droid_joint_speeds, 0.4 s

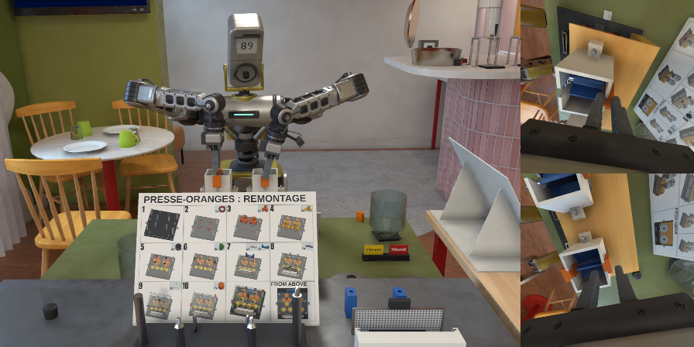R joints 115 28 -102 104 111 -86 -17, 401 -78 289, 0 -1 -100, 100 -1 0, 26. L joints 121 37 -116 111 118 -62 153, 399 86 259, 0 -26 -96, 100 0 0, 14. Torso joints 350. Base. Camera 1909 116 762, -95 -3 -31, -3 100 -2

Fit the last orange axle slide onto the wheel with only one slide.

[0.00, 0.00, 0.00, 0.00, 0.00, 0.00, 0.00, 0.76, 0.01, 0.01, 0.01, 0.01, 0.01, -0.01, 0.00, 0.76, 0.000, 0.000, 0.000, 0.000]
